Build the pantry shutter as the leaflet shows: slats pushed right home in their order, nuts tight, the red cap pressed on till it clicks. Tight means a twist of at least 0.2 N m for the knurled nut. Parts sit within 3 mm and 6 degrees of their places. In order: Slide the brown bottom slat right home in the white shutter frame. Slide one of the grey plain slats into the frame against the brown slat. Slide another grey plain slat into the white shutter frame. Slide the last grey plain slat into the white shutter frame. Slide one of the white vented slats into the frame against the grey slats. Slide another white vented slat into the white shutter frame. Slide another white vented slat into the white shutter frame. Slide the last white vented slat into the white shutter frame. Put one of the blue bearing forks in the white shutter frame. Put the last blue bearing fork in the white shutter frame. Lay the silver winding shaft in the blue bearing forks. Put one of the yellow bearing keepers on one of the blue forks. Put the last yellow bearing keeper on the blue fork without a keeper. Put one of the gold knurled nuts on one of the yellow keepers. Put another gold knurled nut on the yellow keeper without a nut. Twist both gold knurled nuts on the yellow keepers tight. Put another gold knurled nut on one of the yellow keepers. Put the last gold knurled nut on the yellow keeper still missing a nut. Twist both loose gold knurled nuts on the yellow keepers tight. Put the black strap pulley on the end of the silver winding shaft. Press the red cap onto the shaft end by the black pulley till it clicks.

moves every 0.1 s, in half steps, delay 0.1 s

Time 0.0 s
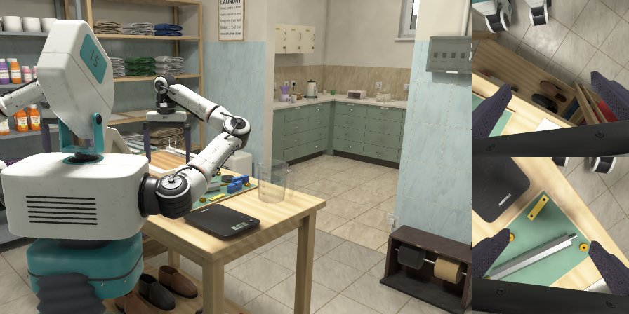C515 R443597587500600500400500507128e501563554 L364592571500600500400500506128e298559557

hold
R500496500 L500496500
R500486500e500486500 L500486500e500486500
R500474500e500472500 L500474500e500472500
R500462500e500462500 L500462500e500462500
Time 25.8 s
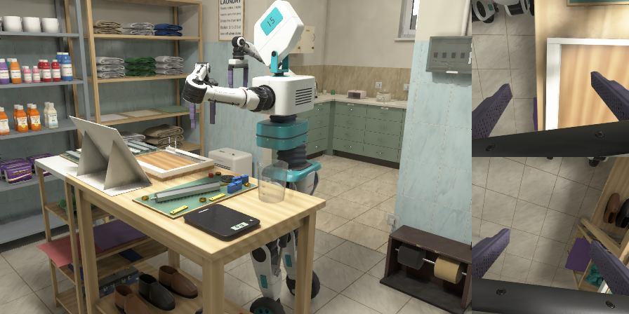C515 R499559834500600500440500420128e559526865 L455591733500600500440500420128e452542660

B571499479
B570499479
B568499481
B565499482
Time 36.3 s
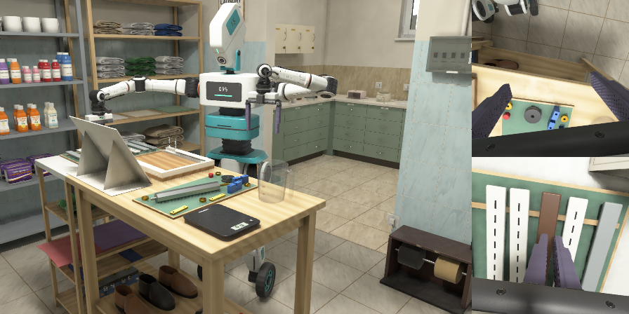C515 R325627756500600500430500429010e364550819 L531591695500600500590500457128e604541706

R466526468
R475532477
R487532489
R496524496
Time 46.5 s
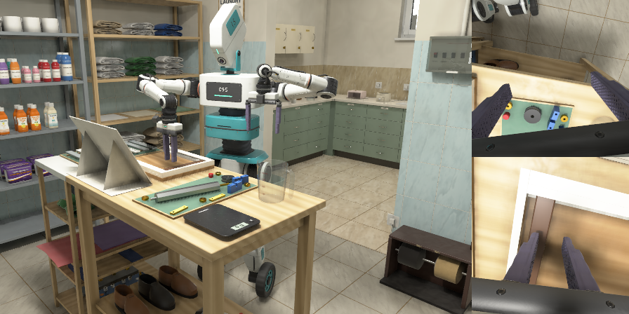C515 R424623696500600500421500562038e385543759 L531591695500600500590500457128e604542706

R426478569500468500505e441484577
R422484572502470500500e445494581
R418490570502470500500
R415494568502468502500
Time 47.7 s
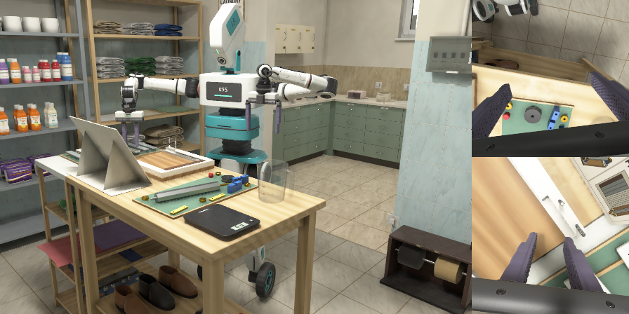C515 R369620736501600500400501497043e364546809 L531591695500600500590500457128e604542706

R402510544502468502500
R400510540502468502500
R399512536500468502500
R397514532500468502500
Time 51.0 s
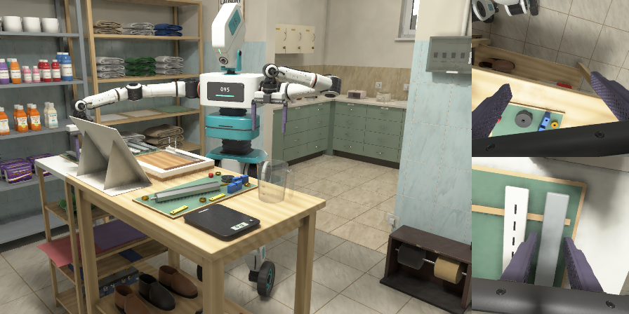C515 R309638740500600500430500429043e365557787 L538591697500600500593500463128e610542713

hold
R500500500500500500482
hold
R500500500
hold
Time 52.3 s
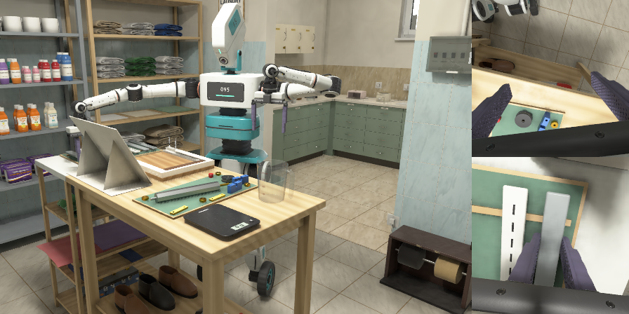C515 R309638740500600500430500429032e366558787 L538591697500600500593500463128e610542713

R512452501500488500500
R526448501500474500500
R546450501500466500500
R562454499500464500500
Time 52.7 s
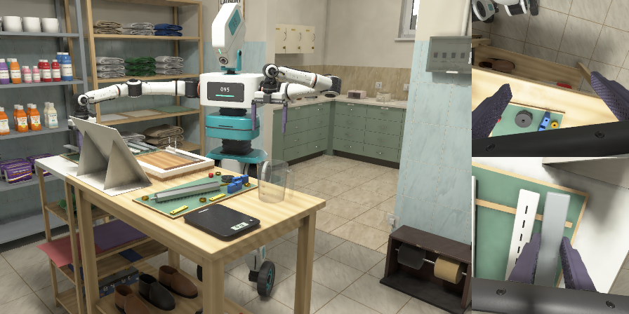C515 R313628740500600500440500420032e364553793 L538591697500600500593500463128e610542713

R570460500500462500500
R574464499500460498500
R576470499502462498500
R578474499502462498500
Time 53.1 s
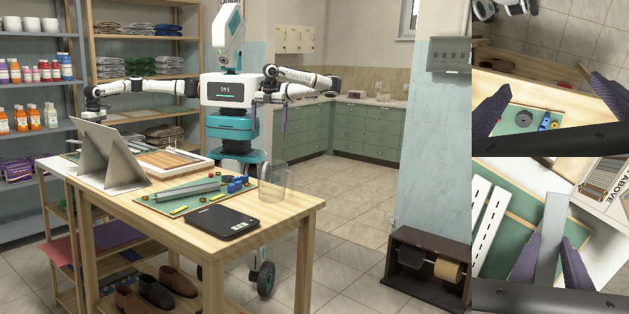C515 R330619740499600500469499405032e363549808 L538591697500600500593500463128e610542713

R580478499502460498500
R580480497500460498500
R580482499502462498500
R580482499502462498500
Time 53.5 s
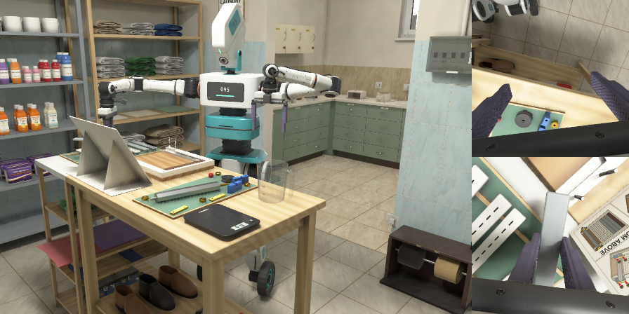C515 R345615740499600500495500400032e363549812 L538591697500600500593500463128e610542713

R582484496502462498500e501492508
R582488496500462498500e500492504
R582490498500462498500e502490500
R580490499502462498500e500494496
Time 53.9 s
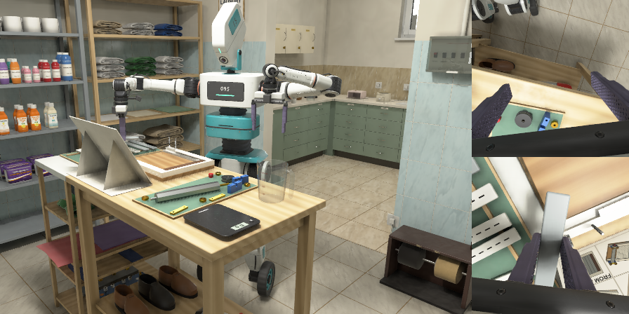C515 R365611739499600500527500404032e363547814 L538591697500600500593500463128e610542713

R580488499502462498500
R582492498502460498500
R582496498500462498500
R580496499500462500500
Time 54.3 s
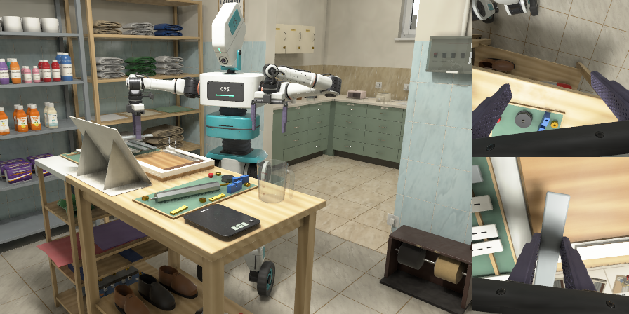C515 R381610739500600500551501414032e363547812 L538591697500600500593500463128e610541713

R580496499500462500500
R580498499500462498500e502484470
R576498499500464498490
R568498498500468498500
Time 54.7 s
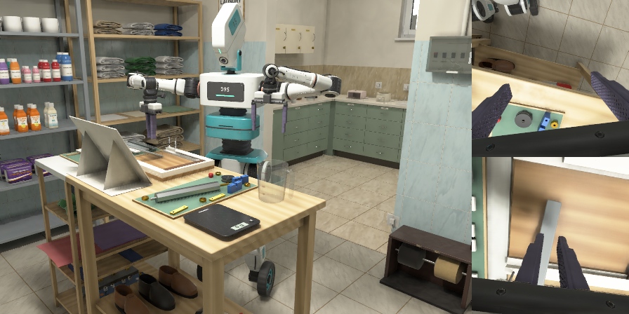C515 R399609739499600500574500432022e363544806 L538591697500600500593500463128e610541713

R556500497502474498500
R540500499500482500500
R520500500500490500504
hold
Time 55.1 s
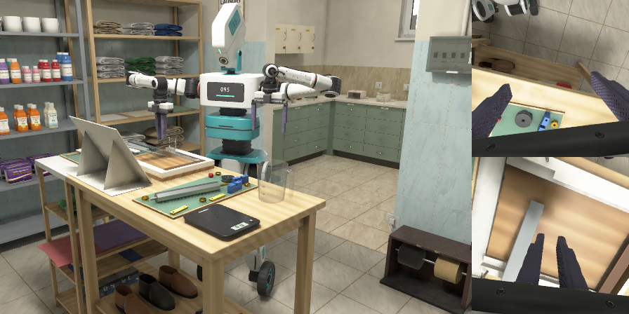C515 R409609738499600500584501446020e364542798 L538591697500600500593500463128e610542713

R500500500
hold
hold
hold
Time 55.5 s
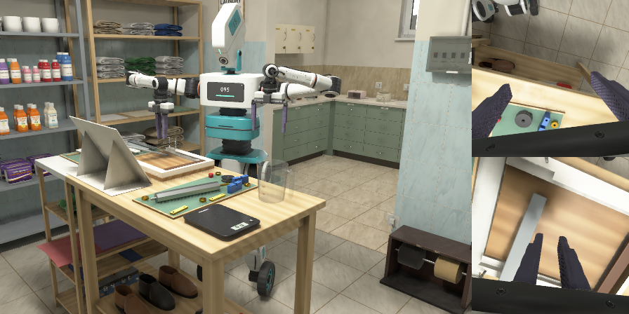C515 R410609738499600500585501447024e364542798 L538591697500600500593500463128e610542713

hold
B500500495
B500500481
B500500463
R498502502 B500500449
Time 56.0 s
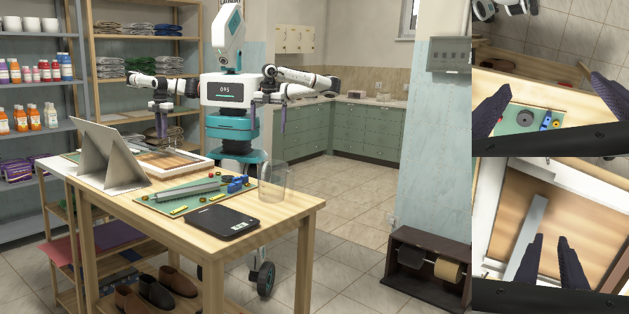C515 R408609742499600500582501443024e364542806 L535591696500600500592500460128e605542707

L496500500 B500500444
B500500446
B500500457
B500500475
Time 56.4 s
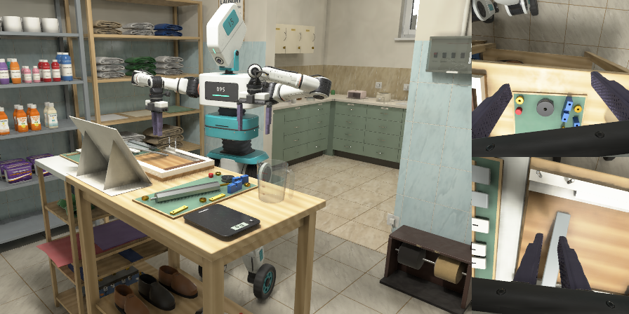C515 R400609756500600500573500432024e367542823 L519591692500600500585500447128e592541694

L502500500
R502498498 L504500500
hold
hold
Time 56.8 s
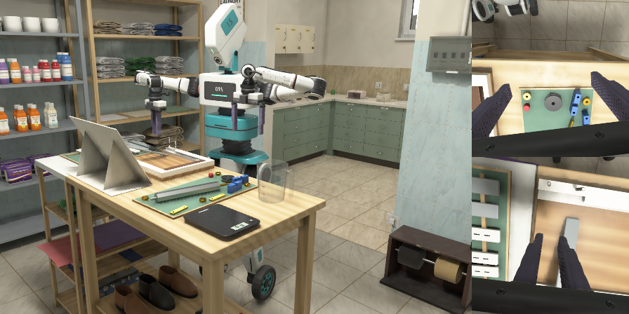C515 R399609761500600500570500429024e368542829 L515591692500600500582500443128e588542690

hold
R501508492496500504500
R502518480491500509519
R504528467484502516500
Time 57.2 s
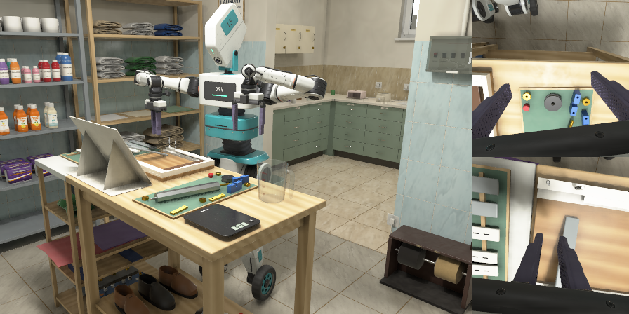C515 R399610759497600498570501429024e368542827 L515591692500600500582500443128e588542691

R505536459478502523500
R505540455477500525500
R505538455477500523500
R506530463482500516500
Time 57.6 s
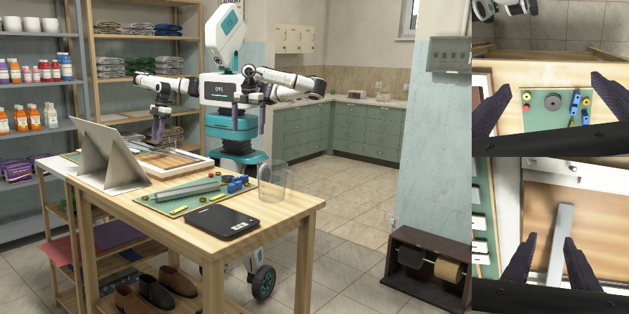C515 R400617752483598486569501428043e367544822 L515591692500600500582500443128e588542691

R505520475487500512500
R503508488
hold
hold
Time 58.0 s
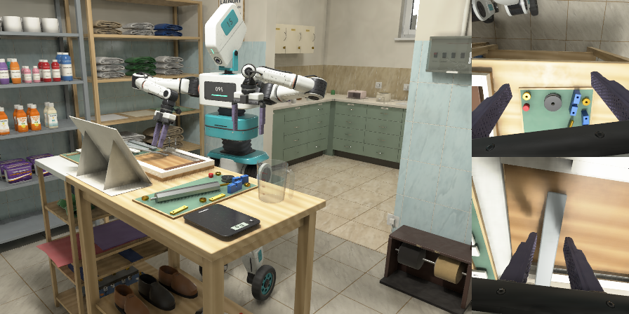C515 R401622746474594476569501428043e367545816 L515591691500600500582500443128e588542691

R496510498498500500500
R493522495
R491530493
R491532491
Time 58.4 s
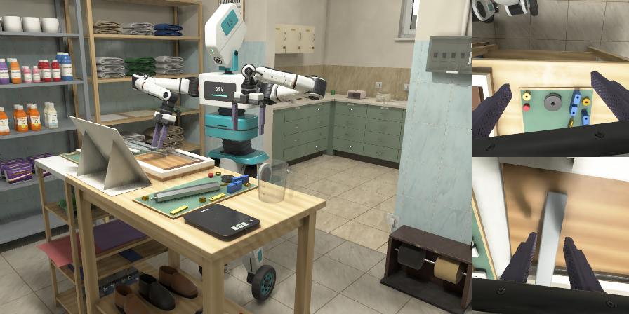C515 R400624745474593475569500428043e367547816 L515591692500600500582500443128e588542691

R491530491
R493526495
R496514496
hold
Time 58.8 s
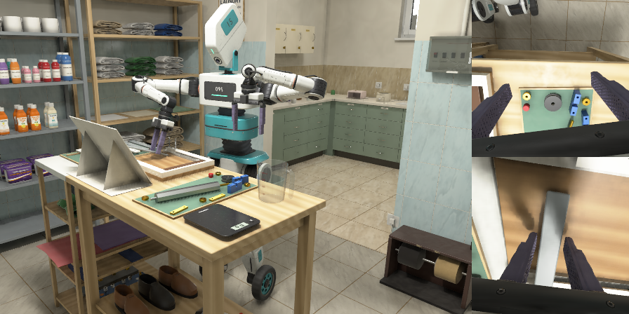C515 R398630744474593476569500428043e367550815 L515591692500600500582500443128e588542691

hold
R500500500500500500481
hold
hold
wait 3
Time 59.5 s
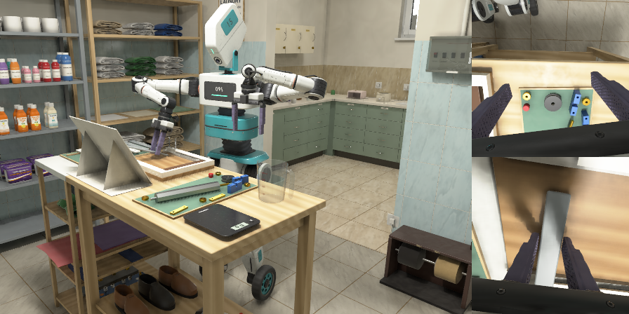C515 R398631743474593475569500428032e367550815 L515591692500600500582500443128e588542691

hold
hold
R505488505500500498490e502486502
R512474513502500496500e501480510
R518460520509500491500
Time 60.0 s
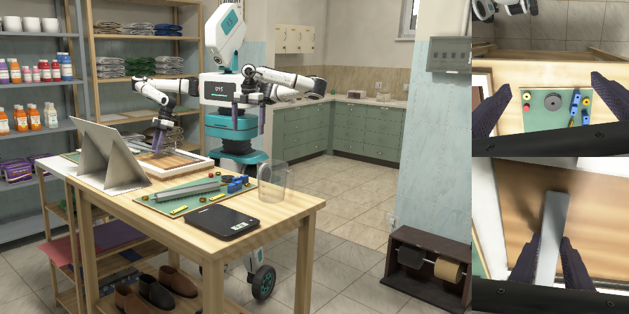C515 R398629744475594476569500428032e367549815 L515591691500600500582500443128e588541691

R519452528516500486500
R512446537520500482500
R507448541520498480500
R498462536514498484500
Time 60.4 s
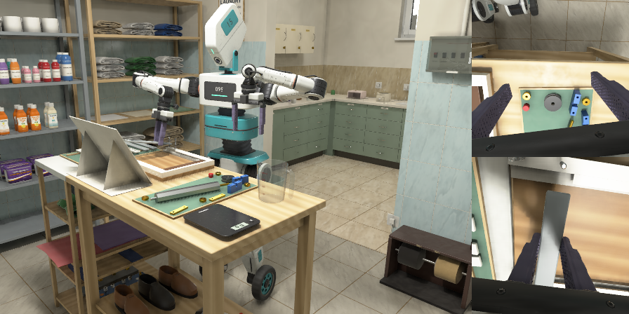C515 R402619751486598487569500428032e367544819 L515591691500600500582500443128e588542691

R492482531511500489500
R487504526511500491500
R486522522511498491500
R490544519511498491500
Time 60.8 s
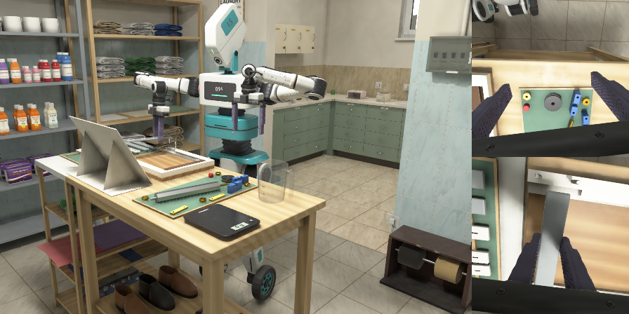C515 R400617758496600496570500429032e367545827 L515591692500600500582500443128e588542691

R492558515507500493500
R495554507504500498500
R498540502
R500520500
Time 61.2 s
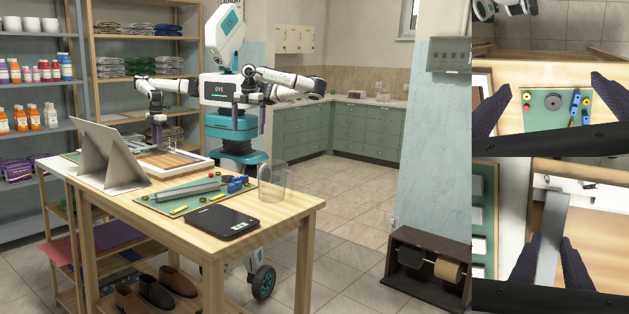C515 R399628760500600501571501429032e367549827 L515591692500600500582500443128e588542691

R500506500
hold
hold
R500514498e500498496
R500528498500502498500e500502496
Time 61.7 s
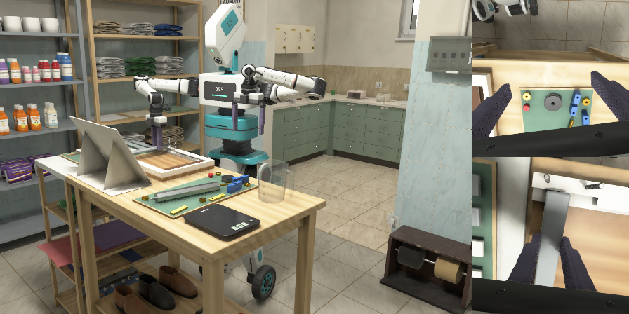C515 R399629760499600500571501429032e367549827 L515591692500600500582500443128e588542691

R502526498
R505518495
R514512486
R525508475
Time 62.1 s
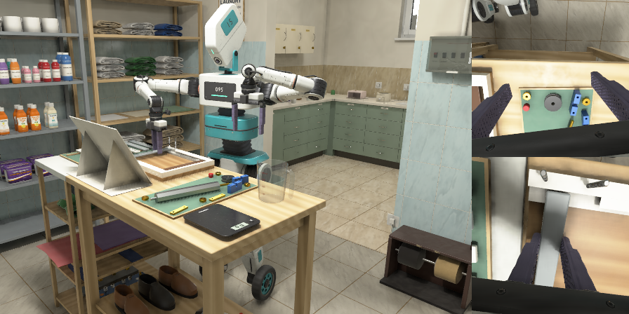C515 R399634760500600500570500428032e367550825 L515591692500600500582500443128e588542691

R536504464
R545500454
R554500445
R563500436
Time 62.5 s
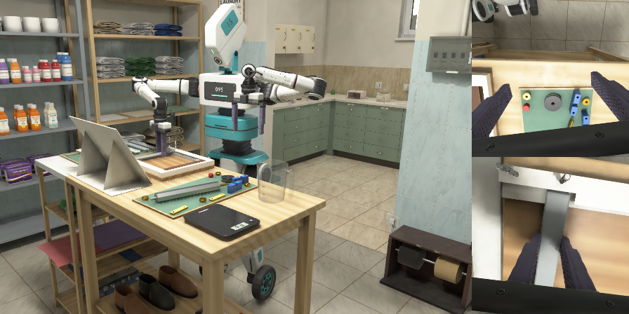C515 R406635752500600500570500428032e367550813 L515591692500600500582500443128e588542691

R572500427
R576500423e536498395
R577500420e548498394
R577500420e551504403
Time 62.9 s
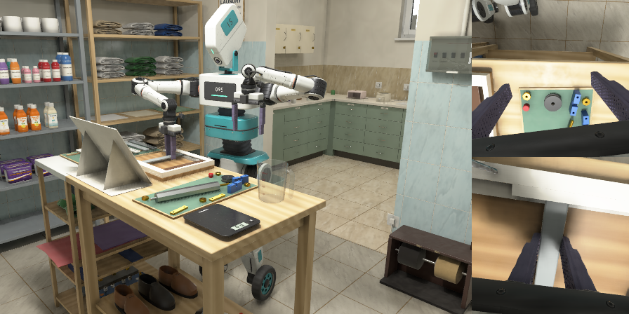C515 R421635737500600501570501428032e373550791 L515591692500600500582500443128e588542690

R576500425e558506411
R570500429
R556500441
R541500457
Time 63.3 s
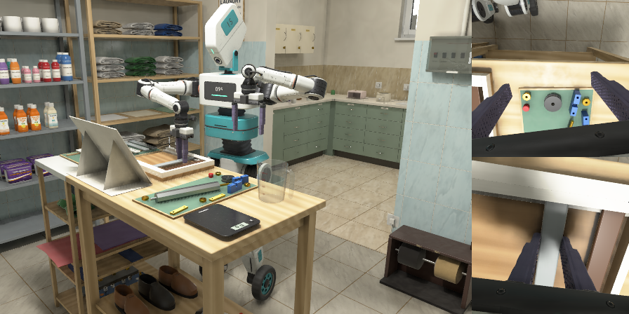C515 R438635720500600501570501428032e385551771 L515591692500600500582500443128e588542691

R527500473
R516500482
hold
R498500500498500500514
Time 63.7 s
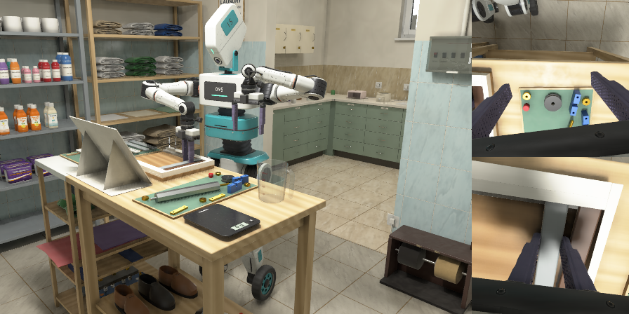C515 R445635713500600501570500428032e392552764 L515591692500600500582500443128e588542691

R496500504498500500506
R496500502
hold
hold
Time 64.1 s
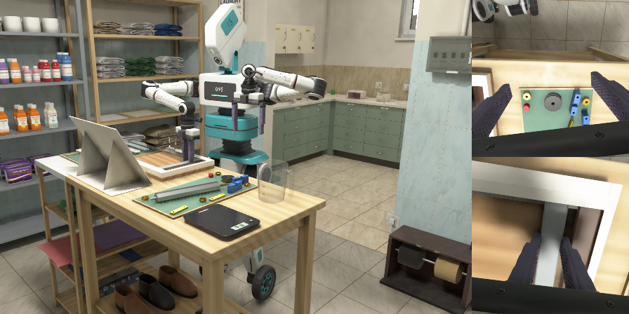C515 R444635714500600500570500428032e391552765 L515591692500600500582500443128e588542691

hold
hold
hold
R500484500
R498468502
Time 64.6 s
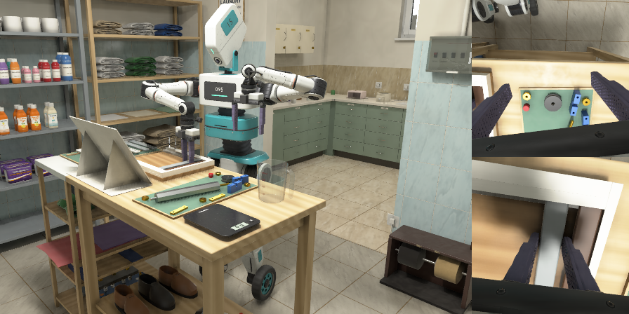C515 R444635714500600500570500428038e391552765 L515591692500600500582500443128e588542691

R491456509500508500500
R482454520502518500500
R464456538502528500500
R446462559500534500500
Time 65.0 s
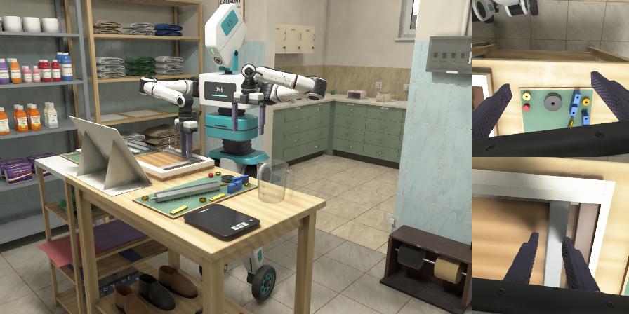C515 R441625717500600500563500422038e389548767 L515591691500600500582500443128e588542691

R436472570500536500500
R432482574502538500503
R432488574502538500500e454486588
R432492574502538500500
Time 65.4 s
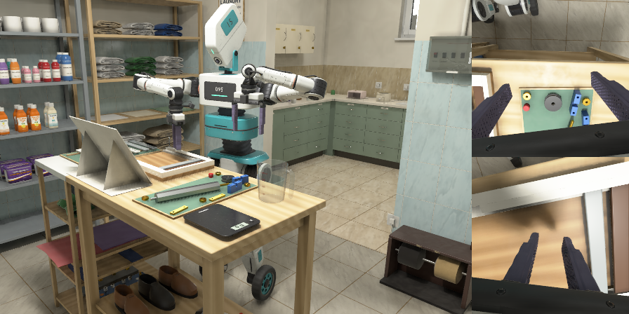C515 R427620732500600499539499408038e377544784 L515591692500600500582500443128e588542691

R430496575502538500500
R430500577502538500500
R430502577502538502500
R430504575502538502500
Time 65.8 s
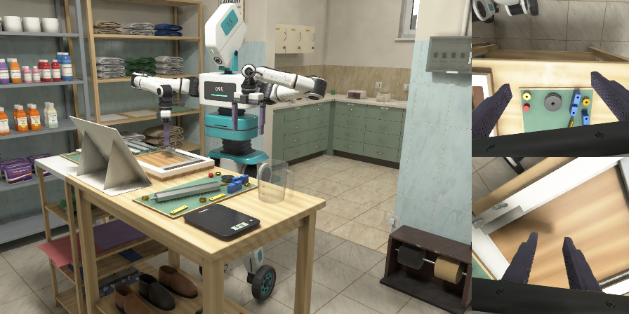C515 R412619748500600499511499401041e369544806 L515591692500600500582500443128e588542691

R430508575502538500500
R430510575502538500500
R432510574502536500500
R432512574502536502500
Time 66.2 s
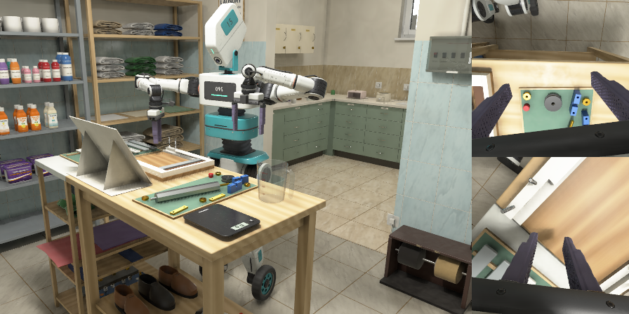C515 R397621765501600500482500402041e367548831 L515591692500600500582500443128e588542691

R432514574502538502500
R432516572502538500500
R430518573502538500500
R432518572502536502500
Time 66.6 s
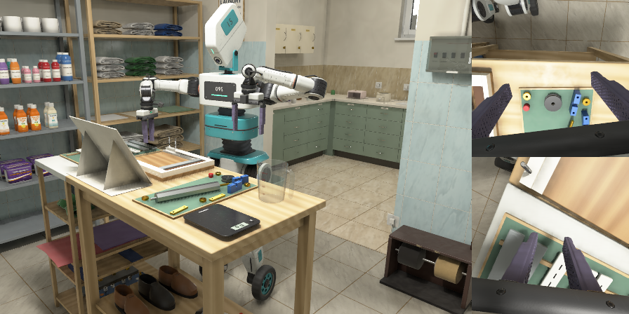C515 R382624781501600500455500411041e373553853 L515591692500600500582500443128e588542691

R437518568500534502500
R445516561500532502500
R455514548502524502500e528512535
R468510534502518502500e519512522
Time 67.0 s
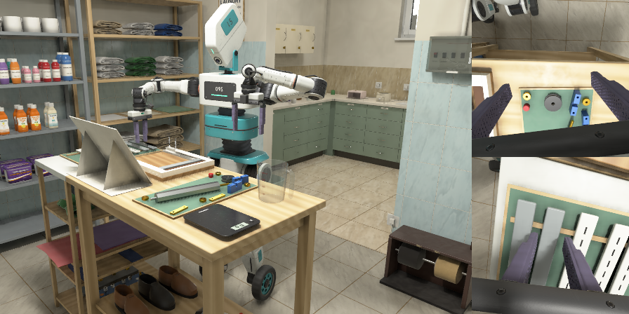C515 R369628795501600500434500425041e382556868 L515591692500600500582500443128e588542691

R482504518500510500500
hold
hold
hold
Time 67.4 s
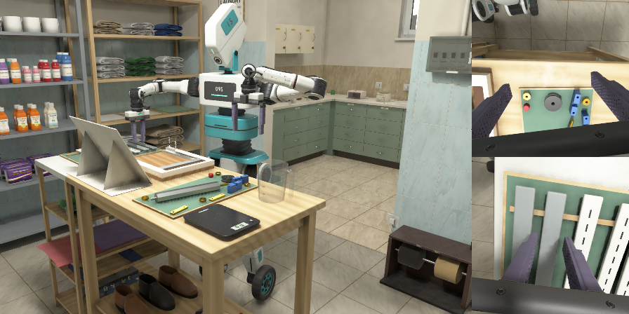C515 R366629798501600500430500429041e384558871 L515591692500600500582500443128e588542691

hold
R500520500
R502540500500500502500
R500546500
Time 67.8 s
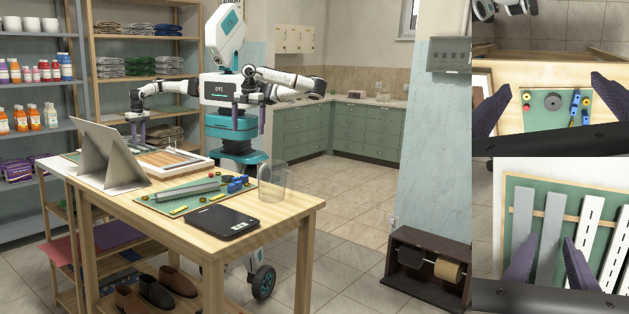C515 R366632798500600500430501429041e384557871 L515591692500600500582500443128e588542691

R500542500
R500526500
hold
hold
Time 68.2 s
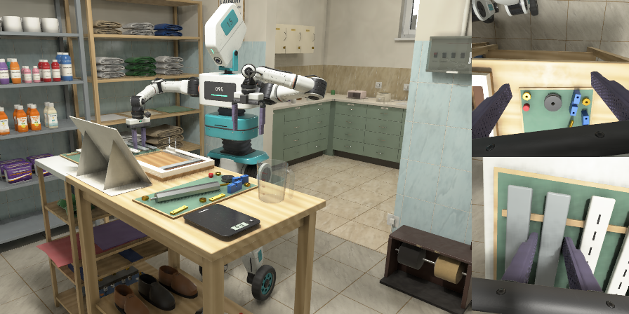C515 R366639798500600500430500429041e383557870 L515591692500600500582500443128e588542691

R498498498500500500484
R498500498
hold
hold
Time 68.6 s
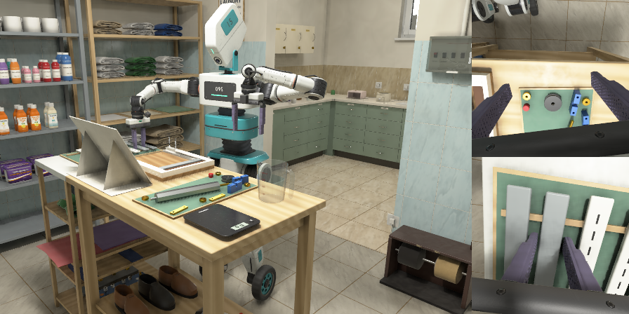C515 R366639798500600500430500429033e383557870 L515591692500600500582500443128e588542691

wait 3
R500500500500500500490
hold
hold
R500486500
R500472500
R500464496500508500500
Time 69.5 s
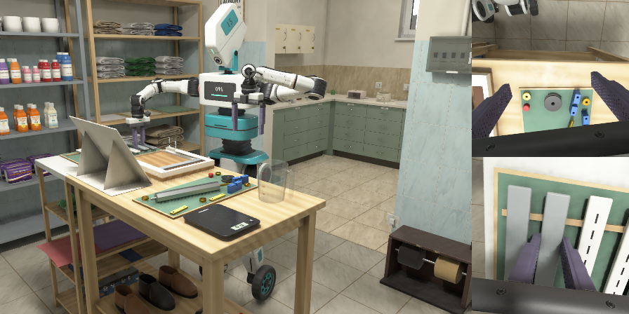C515 R366637798500600500430500429032e383557870 L515591692500600500582500443128e588542691

R495460489500516500500
R491452475500524500500
R488442463500530500500
R486434453502534500500
